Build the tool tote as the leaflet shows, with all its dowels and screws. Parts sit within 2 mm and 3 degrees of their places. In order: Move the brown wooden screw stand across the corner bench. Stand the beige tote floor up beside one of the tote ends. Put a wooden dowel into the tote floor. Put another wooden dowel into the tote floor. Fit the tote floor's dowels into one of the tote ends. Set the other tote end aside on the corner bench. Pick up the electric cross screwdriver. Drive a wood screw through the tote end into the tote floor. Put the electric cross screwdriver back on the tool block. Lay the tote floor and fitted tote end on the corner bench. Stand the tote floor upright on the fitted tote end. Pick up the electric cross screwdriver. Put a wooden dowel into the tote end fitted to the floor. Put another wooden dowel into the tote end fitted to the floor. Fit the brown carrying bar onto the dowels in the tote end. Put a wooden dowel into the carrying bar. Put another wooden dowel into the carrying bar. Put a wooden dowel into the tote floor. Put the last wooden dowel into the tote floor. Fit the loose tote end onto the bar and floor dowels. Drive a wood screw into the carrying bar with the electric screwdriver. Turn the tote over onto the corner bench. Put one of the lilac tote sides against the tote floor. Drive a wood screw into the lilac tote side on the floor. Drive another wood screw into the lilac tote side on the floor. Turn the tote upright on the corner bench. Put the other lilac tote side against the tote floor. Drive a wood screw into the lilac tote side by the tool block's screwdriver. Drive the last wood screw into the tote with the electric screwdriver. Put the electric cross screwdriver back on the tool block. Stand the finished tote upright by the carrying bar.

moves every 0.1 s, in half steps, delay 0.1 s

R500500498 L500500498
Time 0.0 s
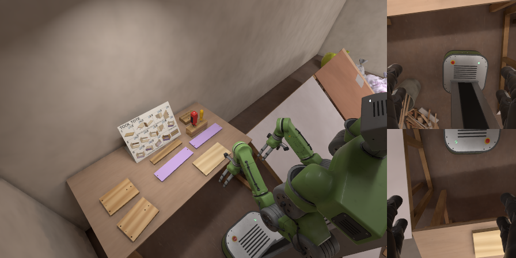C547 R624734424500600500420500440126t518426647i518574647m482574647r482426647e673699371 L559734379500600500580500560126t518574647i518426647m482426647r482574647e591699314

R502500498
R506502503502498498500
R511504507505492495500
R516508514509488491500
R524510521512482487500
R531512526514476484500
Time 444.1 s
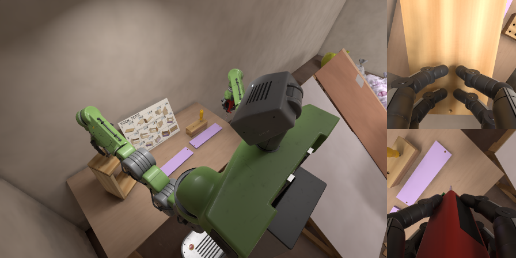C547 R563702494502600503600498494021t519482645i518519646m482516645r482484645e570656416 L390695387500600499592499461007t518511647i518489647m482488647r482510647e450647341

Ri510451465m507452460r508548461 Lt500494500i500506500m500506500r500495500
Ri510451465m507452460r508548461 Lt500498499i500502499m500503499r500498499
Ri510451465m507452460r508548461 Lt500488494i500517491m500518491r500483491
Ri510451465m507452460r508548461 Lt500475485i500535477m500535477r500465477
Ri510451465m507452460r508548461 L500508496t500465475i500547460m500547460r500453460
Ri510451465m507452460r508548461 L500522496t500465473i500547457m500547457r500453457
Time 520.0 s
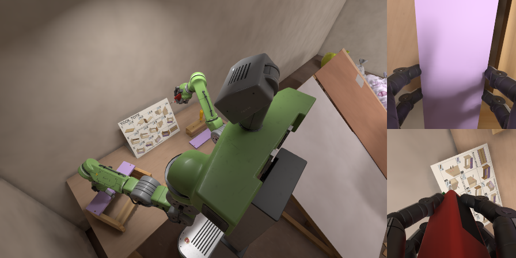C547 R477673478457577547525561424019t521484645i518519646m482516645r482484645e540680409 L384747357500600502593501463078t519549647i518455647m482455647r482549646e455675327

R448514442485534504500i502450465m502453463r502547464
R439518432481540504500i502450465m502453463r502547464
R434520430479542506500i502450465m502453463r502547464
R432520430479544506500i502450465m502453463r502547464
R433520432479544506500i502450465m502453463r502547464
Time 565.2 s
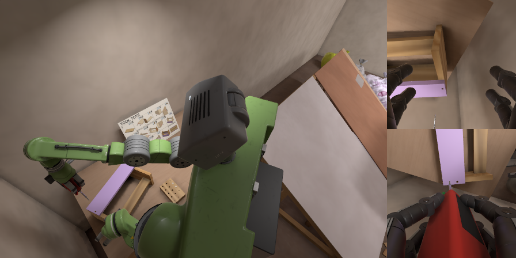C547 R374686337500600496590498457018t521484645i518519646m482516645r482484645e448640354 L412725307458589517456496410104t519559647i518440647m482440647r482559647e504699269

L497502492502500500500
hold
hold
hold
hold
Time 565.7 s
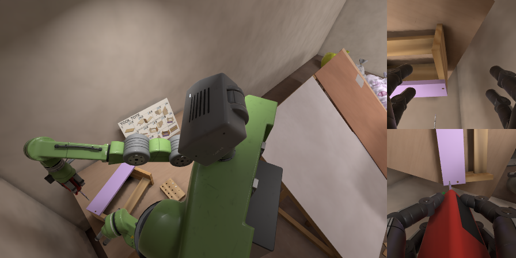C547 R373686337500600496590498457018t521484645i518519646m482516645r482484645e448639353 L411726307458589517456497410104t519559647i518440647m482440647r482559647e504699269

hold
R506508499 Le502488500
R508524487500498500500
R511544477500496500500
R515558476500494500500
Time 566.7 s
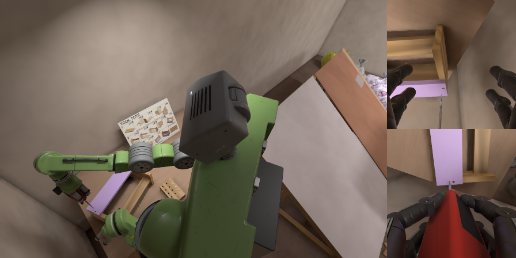C547 R376700332500600496592498461018t521484645i518519646m482516645r482484645e450650351 L411725307458589517456496410104t519559647i518440647m482440647r482559647e505697269

Ri501450464m501454465r501547464
Ri501450464m501454465r501547464
Ri501450464m501454465r501547464
R502496500i501450464m501454465r501548464
R502496500i501450464m501454465r501548464
Ri501450464m501454465r501548464
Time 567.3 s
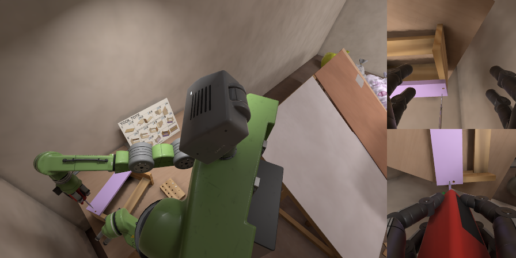C547 R375700332500600496592498460018t521484645i518519646m482516645r482484645e450650351 L411725307458589517456496410104t519559647i518440647m482440647r482559647e505697269

Ri501450464m501454465r501547464
Ri501450464m501454465r501547464
Ri501450464m501454465r501548464
R506496499i501450464m501454465r501548464
R511500495i501450464m501454465r501548464
R513502491498498500500i501450464m501454465r501548464
R515504492498498498500i501450464m501454465r501548464
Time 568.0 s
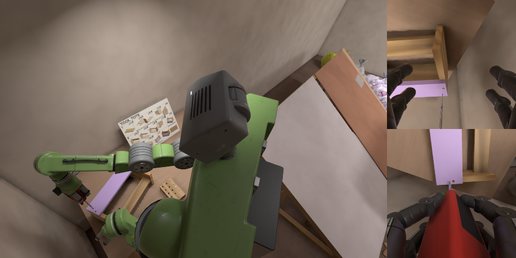C547 R376700331500600496592499460018t521484645i518519646m482516645r482484645e450650351 L411725307458589517456496410104t519559647i518440647m482440647r482559647e505697269

R513502493i501450464m501454465r501548464
Rt496532480i501450464m501454465r501548464
Ri501450464m501454465r501548464
Ri501450464m501454465r501548464
Ri501450464m501454465r501548463
Ri501450464m501454465r501548463
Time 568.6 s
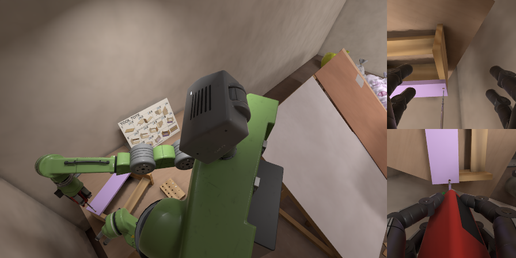C547 R377701329501600495592497461018t521484645i518519646m482516645r482484645e451651350 L411725307458589517456496410104t519559647i518440647m482440647r482559647e505697269

Ri501450464m501454465r501548463
R506500503i501450464m501454465r501548463
R506506503502500500500i501450464m501454465r501548463
R504510500i501450464m501454465r501548463
R504510498i501450464m501454465r501548463
R504508500i501450464m501454465r501548463
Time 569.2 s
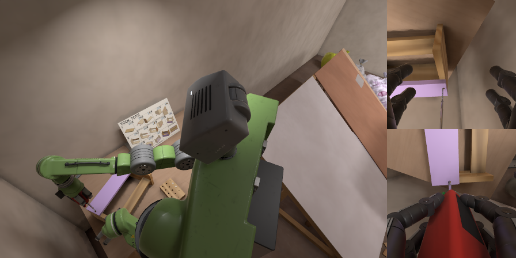C547 R378703330501600496592498461018t521484645i518519646m482516645r482484645e451652350 L411725307458589517456496410104t519559647i518440647m482440647r482559647e505697269

R504510502i502450464m501454465r501548463
Ri502450464m502454465r501548463
R502500502i502450464m502454465r501548463
Ri502450464m502454465r501548463
R506496501i502450464m502454465r501548463
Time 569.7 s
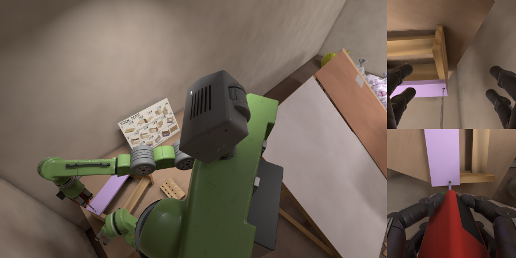C547 R377705330501600496592497461018t521484644i518519646m482516645r482484645e451653350 L411725307458589517456496410104t519559647i518440647m482440647r482559647e505697269

Ri502450464m502454465r501548463
Ri502450464m502454465r501548463
R504496502i502450464m502454465r502548463
R504500502i502450464m502454465r502548463
R504506502i502450464m502454465r502548463
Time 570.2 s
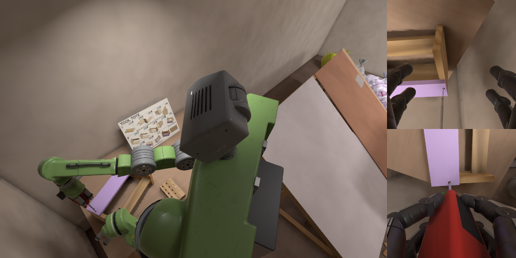C547 R378705330501600496592498461018t521484644i518519646m482516645r482484645e452653350 L411725307458589517456496410104t519559647i518440647m482440647r482559647e505697269

Ri502450464m502454465r502548463
Ri502450464m502454465r502548463
Ri502450464m502454465r502548463
Ri502450464m502454465r502548463
Ri502450464m502454465r502548463
R502496502i502450464m502454465r502548463
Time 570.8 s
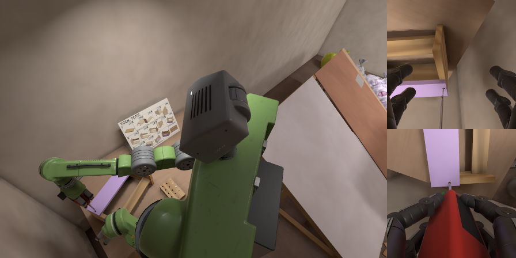C547 R378706330501600496592498461018t521484644i518519646m482516645r482484645e452654350 L411725307458589517456496410104t519559647i518440647m482440647r482559647e505697269

Ri502450464m502454465r502548463
R500496502i502450464m502454465r502548463
R500496502i502450464m502454465r502548463
R500496504i502450464m502454465r502548463
Ri502450464m502454465r502548463
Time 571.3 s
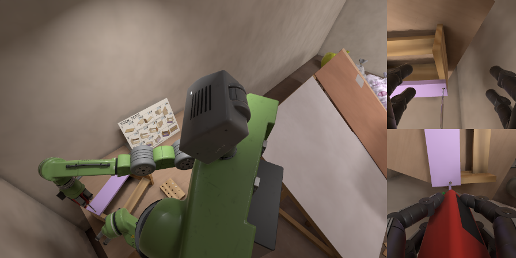C547 R377706330501600496592498461018t521484644i518519646m482516645r482484645e451653350 L411725307458589517456496410104t519559647i518440647m482440647r482559647e505697269

Ri502450464m502454465r502548463
Ri502450464m502454465r502548463
Ri502450464m502454465r502548463
Ri502450464m502454465r502548463
Ri502450464m502454465r502548463
R502496502502502502500i502450464m502454465r502548463
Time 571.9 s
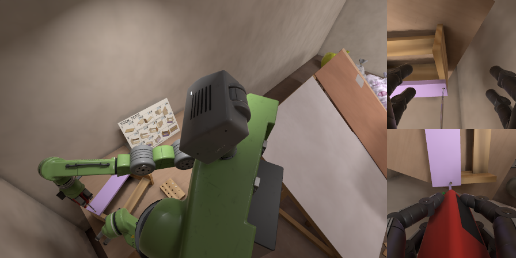C547 R377706330501600496592497461018t521484644i518519646m482516645r482484645e451653350 L411725307458589517456496410104t519559647i518440647m482440647r482559647e505697269

Rt496532481i502450464m502454465r502548463
R502496504i502450464m502454465r502548463
Ri502450464m502454465r502548463
R500496504500500502500i502450464m502454465r502548463
Ri502450464m502454465r502548463
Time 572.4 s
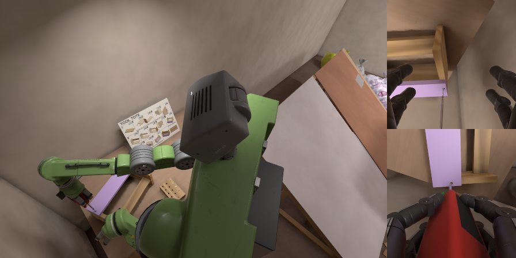C547 R376706330501600496592498460019t521484645i518519646m482516645r482484645e451653350 L411725307458589517456496410104t519559647i518440647m482440647r482559647e505697269

Ri502450464m502454465r502548463
Ri502450464m502454465r502548463
R504496500i502450464m502454465r502548463
Ri502450464m502454465r502548463
Ri502450464m502454465r502548463
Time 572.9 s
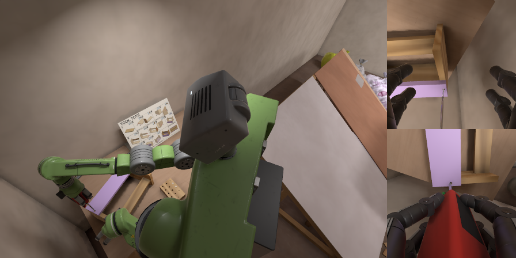C547 R376706331500600496592498460019t521484645i518519646m482516645r482484645e451653350 L411725307458589517456496410104t519559647i518440647m482440647r482559647e505697269

R506496501i502450464m502454465r502548463
R510496499i502450464m502454465r502548463
R512496497i502450464m502454465r502548463
R512496497i502450464m502454465r502548463
R512494497i502450464m502454465r502548463
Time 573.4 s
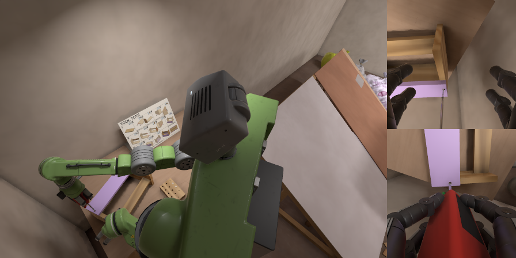C547 R377706330500600496592498460018t521484645i518519646m482516645r482484645e452654350 L411725307458589517456496410104t519559647i518440647m482440647r482559647e505697269

R510496497i502450464m502454465r502548463
R508496499i502450464m502454465r502548463
R506496501500498498500i502450464m502454465r502548463
Ri502450464m502454465r502548463
Ri502450464m502454465r502548463
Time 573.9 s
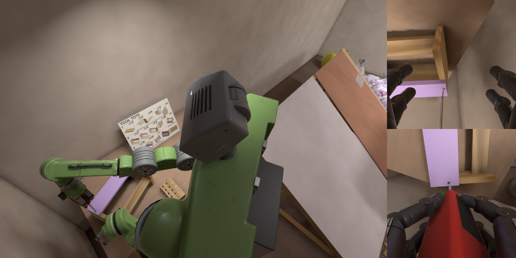C547 R378706329500600496592498461018t521484645i518519646m482516645r482484645e453655350 L411725307458589517456496410104t519559647i518440647m482440647r482559647e505697269

Ri502450464m502454465r502548463
R502498502498502500500i502450464m502454465r502548463
R500498504i502450464m502454465r502548463
R500500504i502450464m502454465r502548463
R500500504i502450464m502454465r502548463
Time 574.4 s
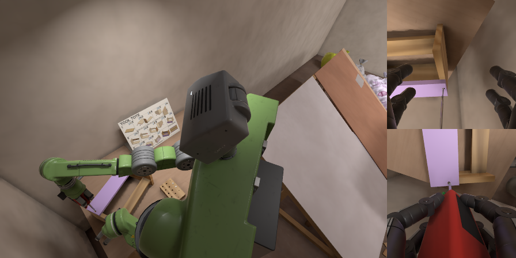C547 R378706330501600496592498460018t521484645i518519646m482516645r482484645e452654350 L411725307458589517456496410104t519559647i518440647m482440647r482559647e505697269

R502504502i502450464m502454465r502548463
R504510502i502450464m502454465r502548463
R508514503i502450464m502453465r502548463
R510518503i502450464m502453465r502548463
R508520503i502450464m502453465r502548463
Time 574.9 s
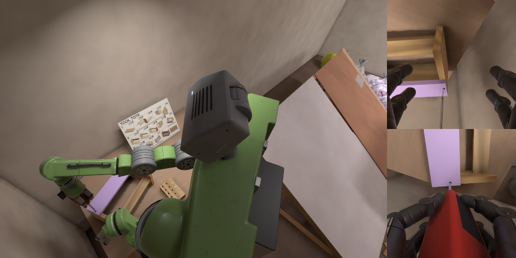C547 R377707330500600496592498460018t521484644i518519646m482516645r482484645e452654350 L412725307458589517456496410104t519559647i518440647m482440647r482559647e505697269

Ri502450464m502453465r502548463
R508522503t497533480m500454466r500547466
hold
hold
R508522501
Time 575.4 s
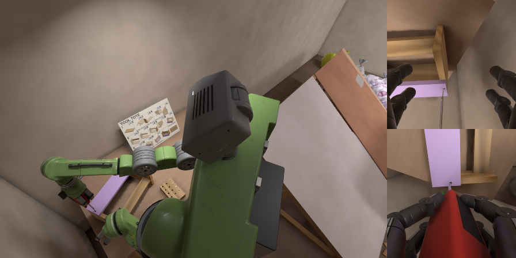C547 R378707330499600496592499461018t521484644i518519646m482516645r482484645e452655351 L412725307458589517456496410104t519559647i518440647m482440647r482559647e504697269

hold
R508524501
hold
hold
R506518503
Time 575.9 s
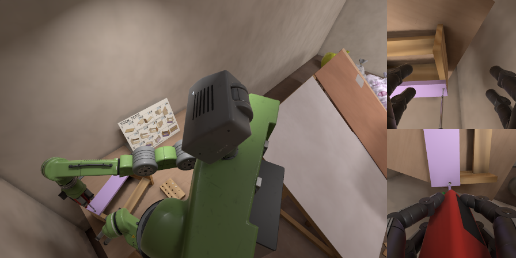C547 R378707330499600496592499461018t521485644i518519646m482516645r482484645e452655350 L412725307458589517456496410104t519559647i518440647m482440647r482559647e504697269

hold
R508520503
hold
hold
R505520505
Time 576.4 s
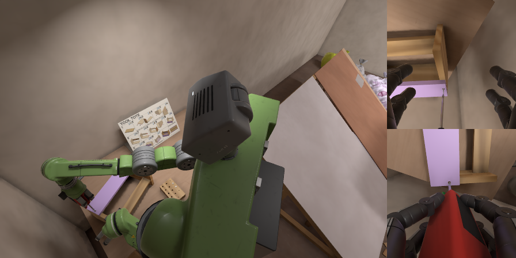C547 R378707330500600495592498461018t521484644i518519646m482516645r482484645e452655351 L412725307458589517456496410104t519559647i518440647m482440647r482559647e504697269

hold
hold
R508520503
hold
hold
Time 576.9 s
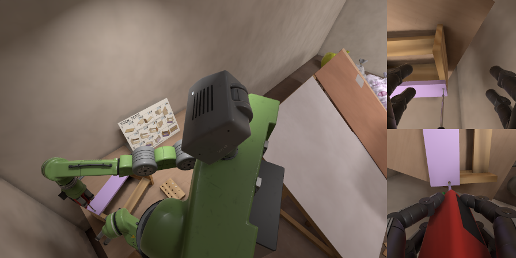C547 R377708330500600495592498461018t521484644i518519646m482516645r482484645e452655351 L412725307458589517456496410104t519559647i518440647m482440647r482559647e504697269

R505520505
hold
R507520505
hold
hold
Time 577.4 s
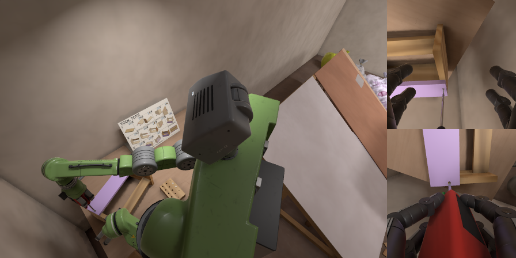C547 R378708330500600495592498461018t521484644i518519646m482516645r482484645e452655351 L412725307458589517456496410104t519559647i518440647m482440647r482559647e504697269

R508520503
hold
hold
hold
hold
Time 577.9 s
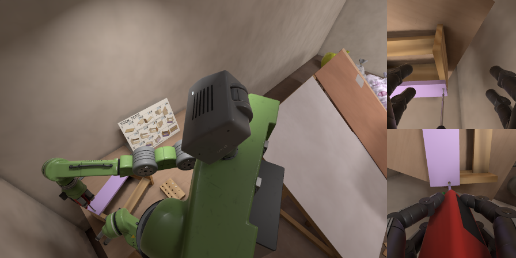C547 R378708330500600495592498461018t521484644i518519646m482516645r482484645e452656351 L412725307458589517456496410104t519559647i518440647m482440647r482559647e504697269

hold
R507518505
R507520505
hold
hold
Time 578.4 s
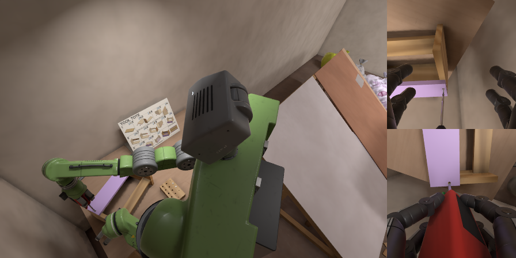C547 R378709330500600495592498461018t521484644i518519646m482516645r482484645e452656351 L412725307458589517456496410104t519559647i518440647m482440647r482559647e504697269

hold
R508520503
hold
R507520505
hold
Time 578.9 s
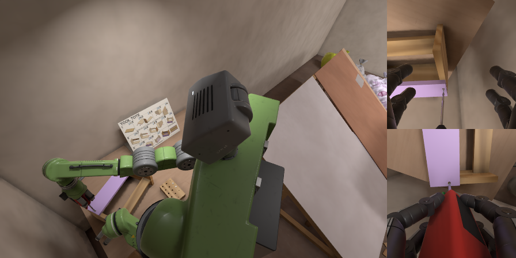C547 R378709330500600495592498461018t521484644i518519646m482516645r482484645e452656351 L412725307458589517456496410104t519559647i518440647m482440647r482559647e504697269

R507520505
hold
R507522505
hold
hold
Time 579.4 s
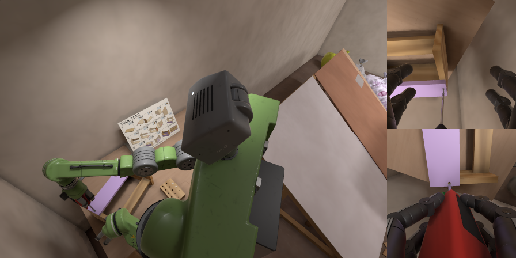C547 R378709330499600495592498461018t521484644i518519646m482516645r482484645e452656351 L412725307458589517456496410104t519559647i518440647m482440647r482559647e504697269

R507522505
hold
R507522505
hold
R507522505
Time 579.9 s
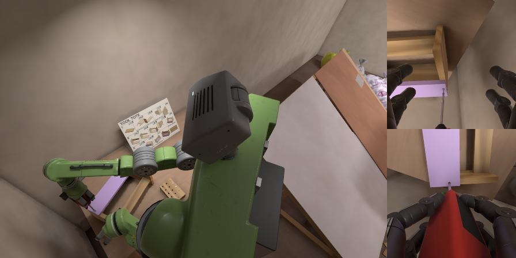C547 R378709330499600495592498461018t521484644i518519646m482516645r482484645e452656351 L412725307458589517456496410104t519559647i518440647m482440647r482559647e504697269

hold
R507524505
hold
hold
R507524505
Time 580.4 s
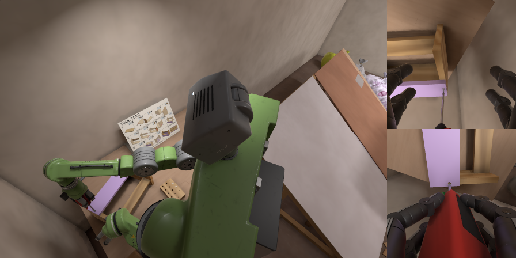C547 R378710330499600495592499461018t521484644i518519646m482516645r482484645e452657351 L412725307458589517456496410104t519559647i518440647m482440647r482559647e504697269

hold
R507524505
hold
R507526505
hold
